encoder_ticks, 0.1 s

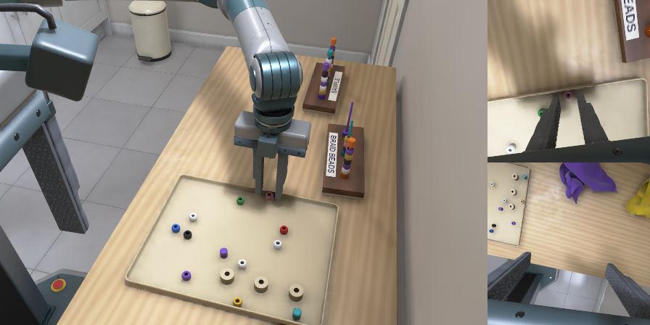R joints 120 57 -89 115 -64 106 -118, 479 -312 369, 0 0 -100, 0 -100 0, 128. L joints 82 32 -93 99 -98 84 -28, 610 142 40, 0 0 -100, 100 -9 0, 29. Torso joints 755. Base. Camera 669 -450 655, -13 72 -68, 98 18 0
3413,2692,1035,3351,1325,3256,704,128,2985,2413,993,3174,936,3006,1731,29,755,0,0,2048

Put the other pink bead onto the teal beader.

3413,2692,1035,3351,1325,3256,704,128,2969,2411,986,3166,921,2992,1728,29,755,0,0,2048
